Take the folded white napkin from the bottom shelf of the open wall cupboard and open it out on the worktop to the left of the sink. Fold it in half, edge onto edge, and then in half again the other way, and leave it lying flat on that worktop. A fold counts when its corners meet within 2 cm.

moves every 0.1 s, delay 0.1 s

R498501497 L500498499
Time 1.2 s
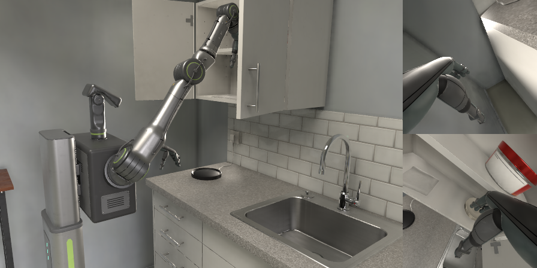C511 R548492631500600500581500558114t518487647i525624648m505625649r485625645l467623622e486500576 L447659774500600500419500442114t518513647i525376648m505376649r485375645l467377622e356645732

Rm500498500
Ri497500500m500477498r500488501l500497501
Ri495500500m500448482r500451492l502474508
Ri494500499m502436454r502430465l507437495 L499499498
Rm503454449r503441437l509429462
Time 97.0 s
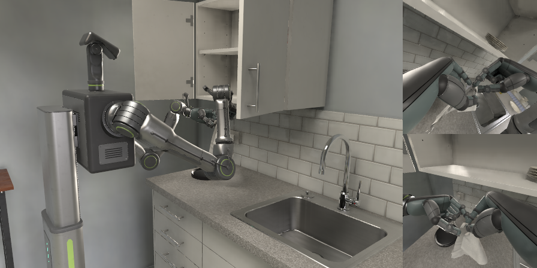C511 R522560651471583548567482572000t512548647i520563649m508553575r488551567l474550560e518598572 L518564655546537419413500451018t518470648i518419649m507448589r488452579l475454571e426617673

hold
L498499500
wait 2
L498499501t500495500i500502501
L498498502t500493500i500504501
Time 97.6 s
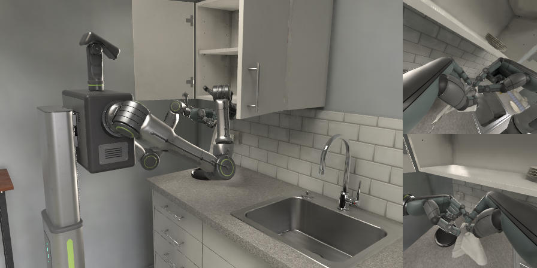C511 R522560651471583548567482572000t512548647i520563649m508553575r488551567l474550560e518598572 L518564656546537419413500451018t518470648i518419649m507448589r488452579l475454571e426617673

L497498503i500505500
L496498504t500495500i500507500
L496498504t500495500i500507500
L496499504t500495500i501506500
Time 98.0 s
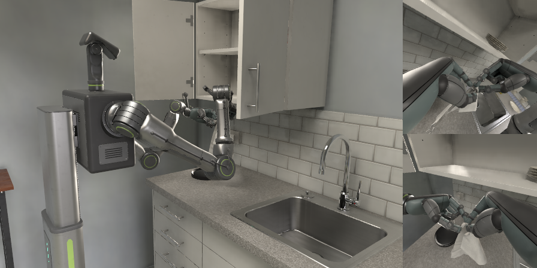C511 R522560651471583548567482572000t512548647i520563649m508553575r488551567l474550560e518598572 L518564657546537419413500451008t518462648i518425650m507449589r488452579l475454571e426617675

Lt500495500i501507500
L498499501t500495500i501507500
Lt500495500i501507500
Lt500495500i501507499
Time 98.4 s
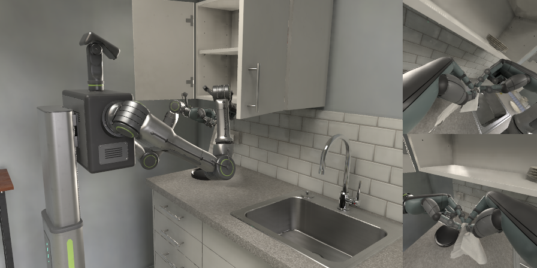C511 R522560651471583548567482572000t512548647i520563649m508553575r488551567l474550560e518598572 L517564658546537419413500451000t518456648i519433650m507449589r488452579l475454571e425617676

Lt500495500i501507499
Lt500495500i501506499
Lt500494500
Lt500494499i500502499
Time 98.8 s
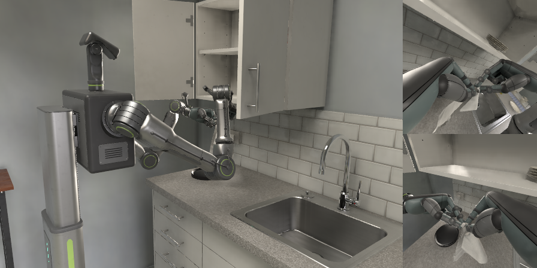C511 R522560651471583548567482572000t512548647i520563649m508553575r488551567l474550560e518598572 L517564658546537419413500451000t518453649i520438650m507449589r488452579l475454571e425617676

Lt501487496i501510497m500500498r500500498l500500498
Lt502478492i503518493m500500496r500500496l500500497
Lt503473489i505524489l501500497
Li503524489m500500496r500500496l501499497
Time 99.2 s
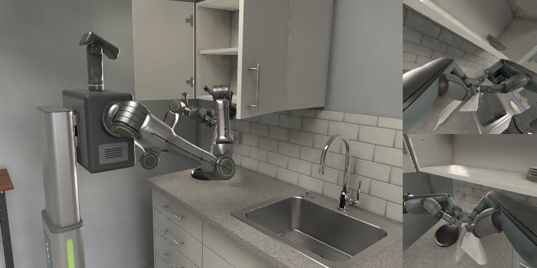C511 R522560651471583548567482572000t512548647i520563649m508553575r488551567l474550560e518598572 L517564658546537419413500451000t518450649i523439650m507449586r488452576l475454569e425617676

Lt502478492i500521491m500500496r500500497l501499497
Lt504481493i503518493r500500497l501499497
Lm501500496r500500497l500500497
Lm501500496r500499497l500500497
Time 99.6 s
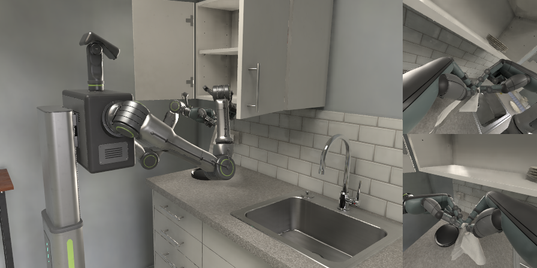C511 R522560651471583548567482572000t512548647i520563649m508553575r488551567l474550560e518598572 L517564658546537419413500451000t517450649i524440649m507449582r489452573l475453566e425617676

Lt501483494i496514494r499499497
Lt501487496i495510496m500500496r499499497l500499497
Lt502486496m500499497
Rt506506499i500495499 Li502511496r500499498
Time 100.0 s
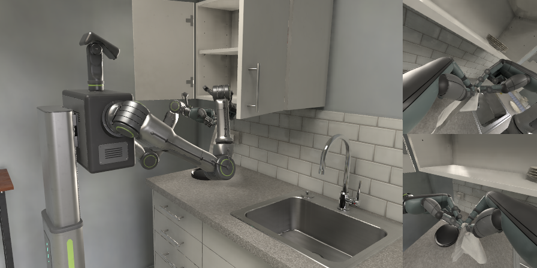C511 R522560651471583548567482572000t512548647i520563649m508553575r488551567l474550560e518598572 L517564658546537419413500451000t515452649i520441649m508448576r488451569l475452562e425617676

Rt506504499i500496499m500500501r500500501l501500501 Li502512496m500498499r500498499l500499499
Ri500497499m500499503r500499502l501499502 Lr500498499
Rm499499504r500499503l501499503 Lt504485495i502514495
Rt505504499r500499503 Lt504484495
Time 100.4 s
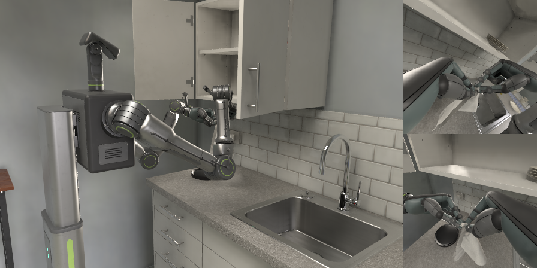C511 R522560651471583548567482572000t514547647i520563649m508553577r488550568l474549562e518598572 L517564657546537419413500451000t515451649i520440649m508446575r488450567l474451560e425617676

Rm500500503l500499502 Lt504483495i502514495
Rr500499502l500499502
Lt504482494
Lt505481494i503515494
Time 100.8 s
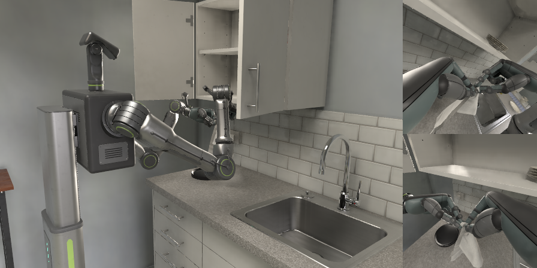C511 R522560651471583548567482572000t515547647i520564649m508552580r488549571l474548564e518598572 L517564657546537419413500451000t515451649i520440649m508446575r488449567l474451560e425617676

hold
Li503516494
R498498500 Lt504482494i502517493
Lt504482494i501518493
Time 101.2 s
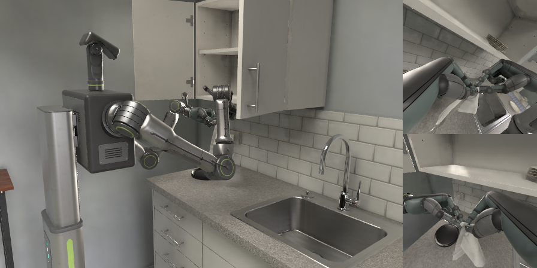C511 R522560651471583548567482572000t515547648i519564649m508553580r488549572l474548565e518598572 L517564657546537419413500451000t515450649i522439650m508446575r488449567l474451560e425617676

Lt504481493
R498499500 Li501518492
Lt505480493
Lt505479493i503519492
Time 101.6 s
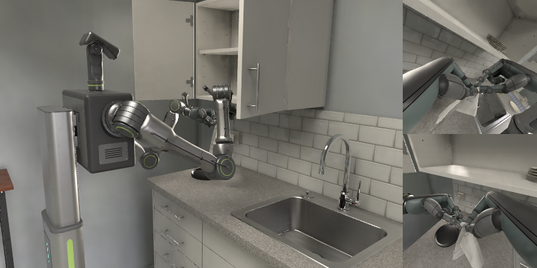C511 R522560651471583548567482572000t515547648i519564649m508552580r488549572l474548565e518598572 L517564658546537419413500451000t514450649i520440649m508446575r488449567l474451560e425617676

Lt504481493r500499499
Lt504488496i498511495m500500499l500499500
Li501513495
L498500501t506486496
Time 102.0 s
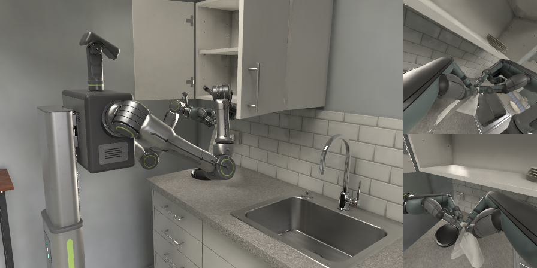C511 R522560651471583548567482572000t515547648i520564649m508553580r488549572l474548565e518598572 L517564658546537419413500451000t513449648i521440649m508446574r488449566l474450560e425617676

L497502502t506485495i502515494
L496505504t506482494i503517493m500500501
L494506505t506481494i503518493
L493507507
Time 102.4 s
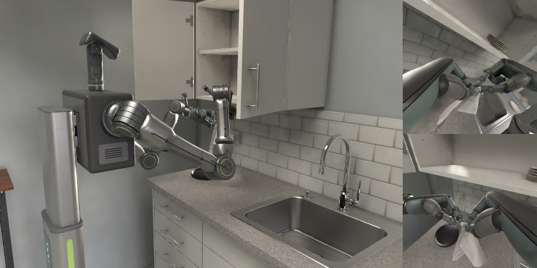C511 R522560651471583548567482572000t515547648i520564649m508553580r488549572l474548565e518598572 L517565658546537419413500451000t512449648i520440649m508446574r488449566l474450560e424618676

L493508508t507479492i504521491
L491509510t508476491i504522490
L490509513t508475491i504523490
L490507511t506499500i499498501r499500500l501501501
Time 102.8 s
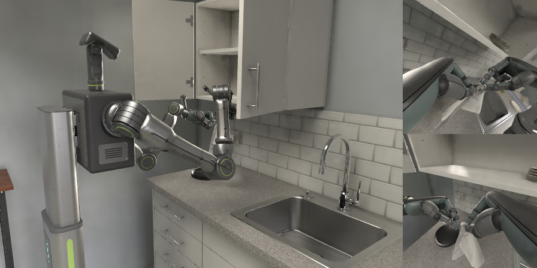C511 R522560651471583548567482572000t515547648i520564649m508553580r488549572l474548565e518598572 L515568661546537419413500451000t512449648i521441649m508446575r488449566l474450560e421619678

Lt506501500m500501505r500502505l501502504
Lm499502508r500503508l501503507
Lt505498499m499502509r500502508l501502507
Lm500501507r500501506l501501505
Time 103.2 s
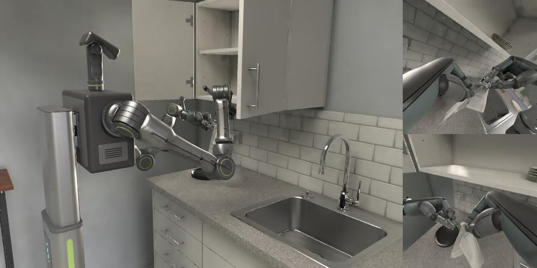C511 R522560651471583548567482572000t515547648i520564649m508553580r488549572l474548565e518598572 L513569664546537419413500451000t514452649i520440649m507448581r488451573l474453566e418621681

Lm500500505r500501504l500500503
Lt504493498i500503499l500500502
Lt505492498i501504499m500500501r500500501l500500501
Lt504494499i500502500m500500499r500500499l501500500
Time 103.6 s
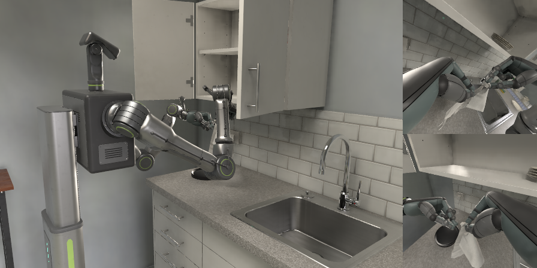C511 R522560651471583548567482572000t515547648i520564649m508553580r488549572l474548565e518598572 L513569664546537419413500451000t514452648i520440649m507448587r488452578l474453570e418621681

Lr500500499
Li500502499
Lt504497499i500499500m500500501
Lr500500501l500500501
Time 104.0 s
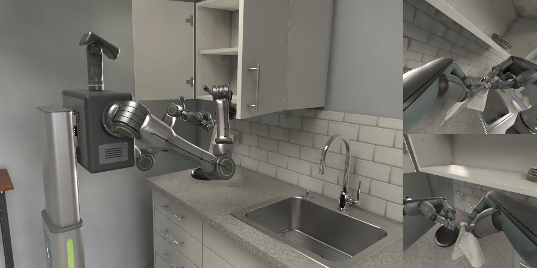C511 R522560651471583548567482572000t515547648i520564649m508553580r488549572l474548565e518598572 L513569664546537419413500451000t513452649i520440649m507448586r488452577l475453570e418621681

L501496499499500500500t504497500
L506490496498500499500t504500500i499494501m500500501
L510486493497500499500t504504500i498489502
L510487490t504506499i498488501r500500501
L505490489i498489501
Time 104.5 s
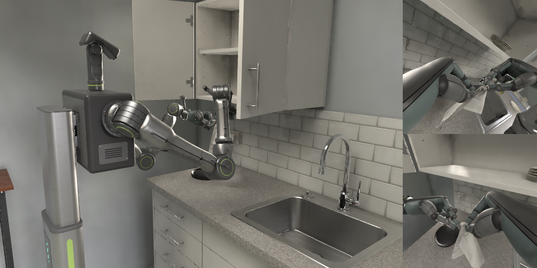C511 R522560651471583548567482572000t515547648i520564649m508553580r488549572l474548565e518598572 L515567663546536419413500451000t515455649i520439649m507449588r488452578l475453571e420619681

L498494489i499491500
L493497490t500502500i500497499
L490500491
L491502491
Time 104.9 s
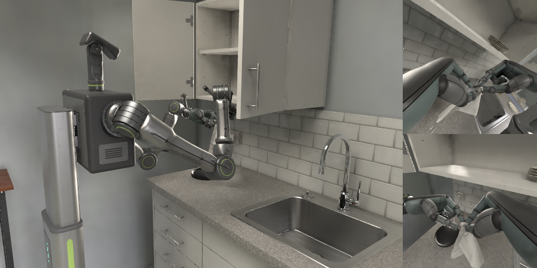C511 R522560651471583548567482572000t515547648i520564649m508553580r488549572l474548565e518598572 L516565659546535418413499451004t518460648i518428650m507448588r488452579l475453571e422619678

L495504490
L500504489
L503504488
L504502490
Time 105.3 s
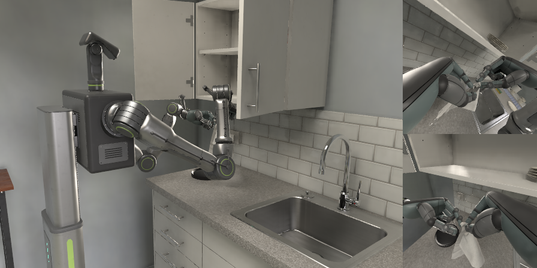C511 R522560651471583548567482572000t515547648i520564649m508553580r488549572l474548565e518598572 L514566657546535418413500451004t518460648i519429649m507448588r488452579l475453571e422621674

L503501493
hold
hold
hold
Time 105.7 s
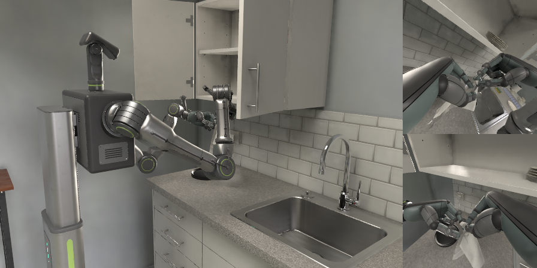C511 R522560651471583548567482572000t515547648i520564649m508553580r488549572l474548565e518598572 L515567654546535418413499451004t518460648i519429649m507448588r488452579l475453571e423621670

hold
hold
hold
hold
hold
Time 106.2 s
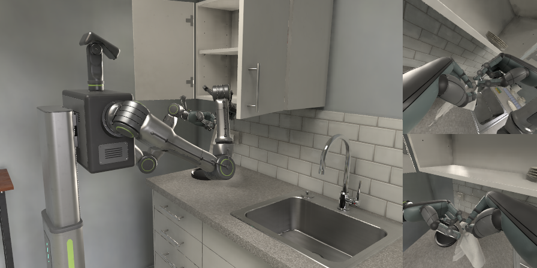C511 R522560651471583548567482572000t515547648i519564649m508553580r488549572l474548565e518598572 L516567654546535418413499451004t518460648i519429649m507448588r488452579l475453571e424621670

hold
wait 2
L498499501
L495499506
L492499512
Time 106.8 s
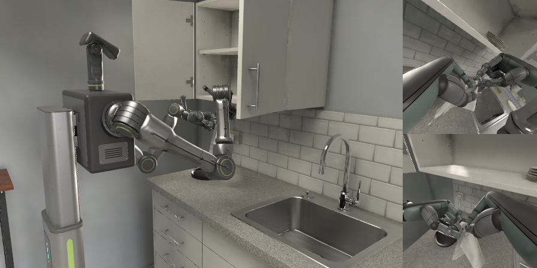C511 R522560651471583548567482572000t515547648i520564649m508553580r488549572l474548565e518598572 L515567654546535418413499451004t518460648i519429649m507448588r488452579l475453571e423621670

L490500518
L491500522
L496501524
L502502523
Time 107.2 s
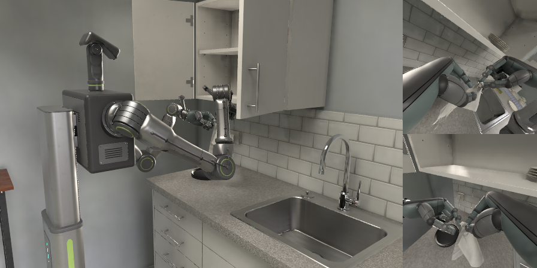C511 R522560651471583548567482572000t515547648i519564649m508553580r488549572l474548565e518598572 L513567660546535418413499451004t518460648i519429649m507448588r488452579l475453571e420621676

L504502516500500499500
hold
hold
hold
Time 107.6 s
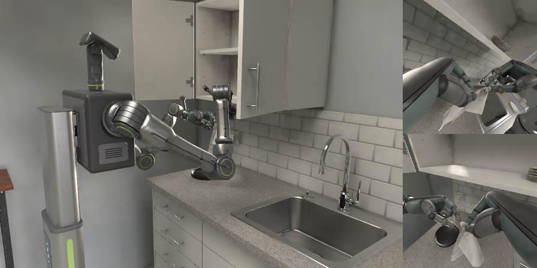C511 R522560651471583548567482572000t515547648i519564649m508553580r488549572l474548565e518598572 L514568665546534418413500451004t518460648i519429649m507448588r488452579l475453571e418620683

hold
hold
hold
hold
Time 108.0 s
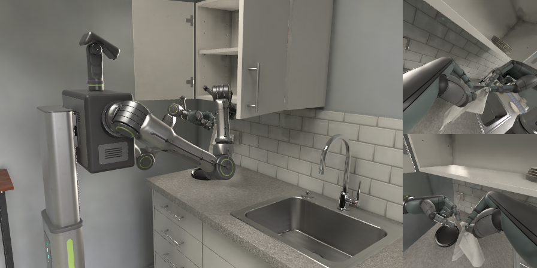C511 R522560651471583548567482572000t515547648i519564649m508553580r488549572l474548565e518598572 L514568665546534418413500451004t518460648i519429649m507448588r488452579l475453571e418620683

hold
hold
hold
hold
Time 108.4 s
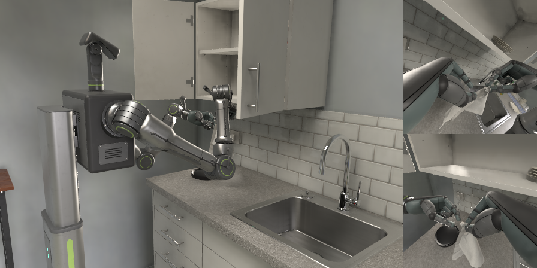C511 R522560651471583548567482572000t515547648i519564649m508553580r488549572l474548565e518598572 L514568665546534418413500451004t518460648i519429649m507448588r488452579l475453571e418620683

hold
hold
hold
hold
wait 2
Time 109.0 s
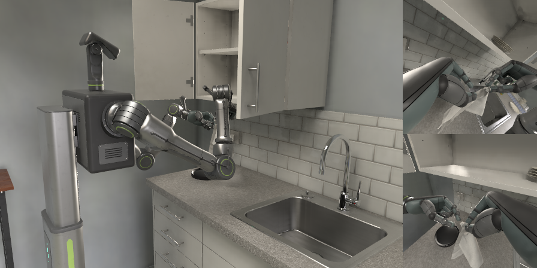C511 R522560651471583548567482572000t515547648i519564649m508553580r488549572l474548565e518598572 L514568665546534418413500451004t518460648i519429649m507448588r488452579l475453571e418620683

hold
hold
hold
hold
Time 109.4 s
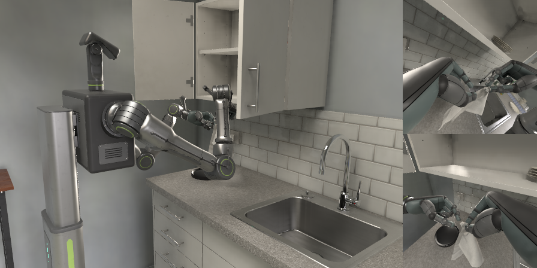C511 R522560651471583548567482572000t515547648i519564649m508553580r488549572l474548565e518598572 L514568665546534418413500451004t518460648i519429649m507448588r488452579l475453571e418620683

hold
hold
hold
hold
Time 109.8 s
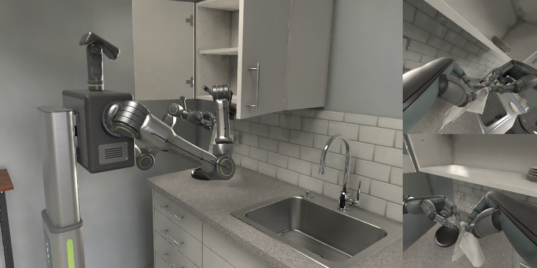C511 R522560651471583548567482572000t515547648i519564649m508553580r488549572l474548565e518598572 L514568665546534418413500451004t518460648i519429649m507448588r488452579l475453571e418620683

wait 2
L488508508500501500500t500503500i499497500
L478519515500502500500t500504500i499495500
L472533520500503500500
L473542517
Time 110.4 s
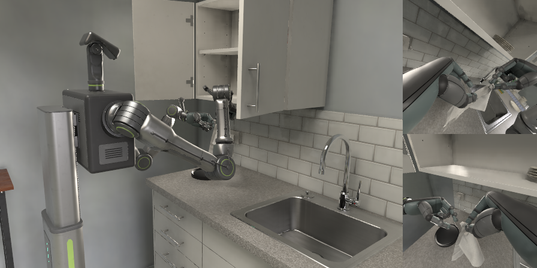C511 R522560651471583548567482572000t515547648i519564649m508553580r488549572l474548565e518598572 L511572668545535418412500452008t518463648i518426649m507448588r488452579l475453571e414621685

L479551510
L486557503
L491560498500501500500
L492562496
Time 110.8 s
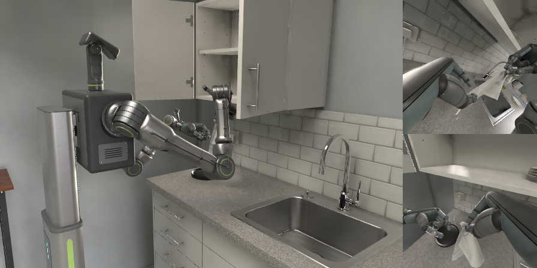C511 R522560651471583548567482572000t515547648i519564649m508553580r488549572l474548565e518598572 L505586671544534417412500453010t518464648i518425649m507448588r488452579l475453571e401630684

L492562496
L492562497
L495559496
L498555494
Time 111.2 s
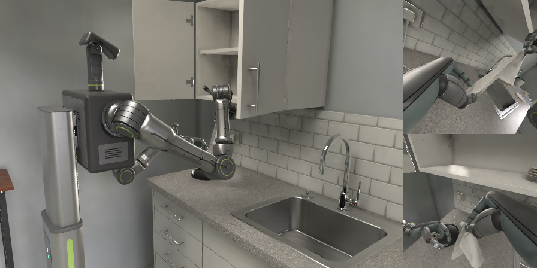C511 R522560651471583548567482572000t515547648i519564649m508553580r488549572l474548565e518598572 L502609670543534417411500454010t518464648i518425649m507448588r488452579l475453571e392638673

L503549492
L506542491
L505528493
hold
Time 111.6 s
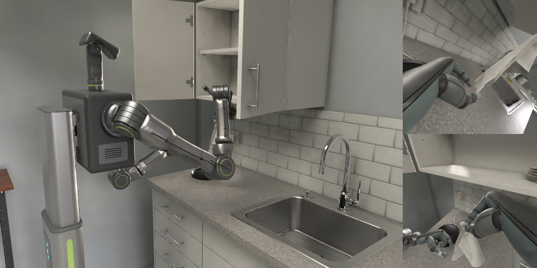C511 R522560651471583548567482572000t515547648i519564649m508553580r488549572l474548565e518598572 L503625668543534416411500454010t518464648i518425649m507448588r488452579l475453571e388642665

hold
hold
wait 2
L507501497
L514504494
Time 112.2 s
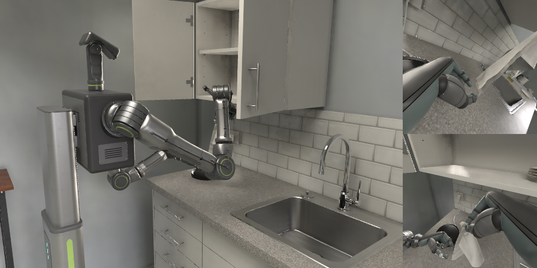C511 R522560651471583548567482572000t515547648i520564649m508553580r488549572l474548565e518598572 L504627668543534417411500454010t518464648i518425649m507448588r488452579l475453571e387642662

L518505490
L517503489
L514500488
L511497488
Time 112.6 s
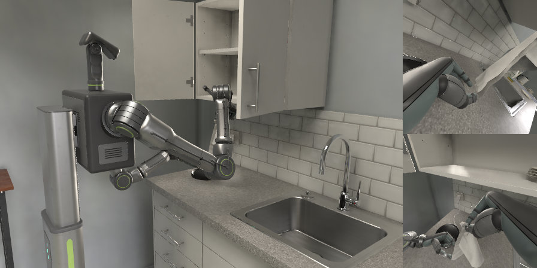C511 R522560651471583548567482572000t515547648i519564649m508553580r488549572l474548565e518598572 L509629665543534417411500454010t518464648i518425649m507448588r488452579l475453571e392642660

L506495488
L502493488
L500490489
L499488491
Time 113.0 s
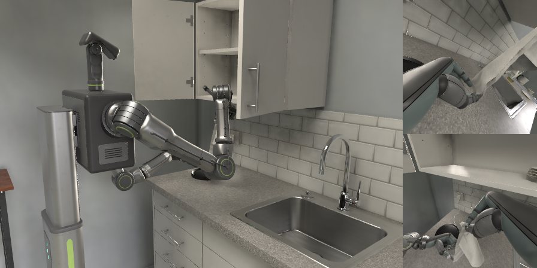C511 R522560651471583548567482572000t515547648i519564649m508553580r488549572l474548565e518598572 L512628661543534417411500454010t518464648i518425649m507448588r488452579l475453571e395641656

hold
L499494497
hold
hold
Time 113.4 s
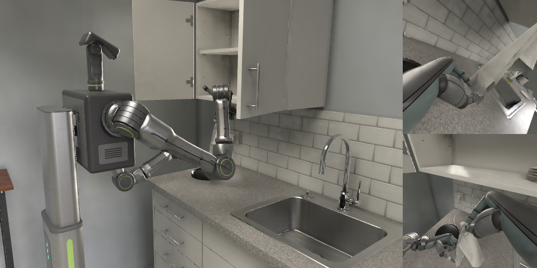C511 R522560651471583548567482572000t515547648i519564649m508553580r488549572l474548565e518598572 L512625659543534417411500454010t518464648i518425649m507448588r488452579l475453571e396641654

hold
hold
hold
hold
